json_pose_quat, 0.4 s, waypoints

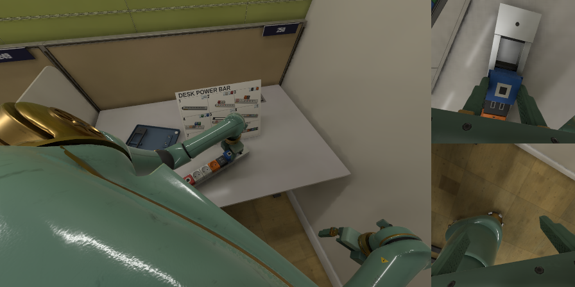R 358 -311 801, 0 0 -100, 0 -100 0, 110. L 428 205 818, -1 -1 -100, -34 -94 1, 43. Base. Head 37 56. Camera 103 43 1423, 45 34 -83, 61 -80 0
{"right": {"position": [0.358, -0.311, 0.801], "rotation": [0.002, 1.000, 0.000, 0.000], "gripper": 0.110}, "left": {"position": [0.428, 0.205, 0.818], "rotation": [0.005, 0.985, -0.172, -0.002], "gripper": 0.043}, "base": [0.000, 0.000, 0.000], "head": [0.650, 0.970]}

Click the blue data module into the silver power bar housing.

{"left": {"position": [0.427, 0.205, 0.793], "rotation": [0.005, 0.985, -0.172, -0.001], "gripper": 0.033}}
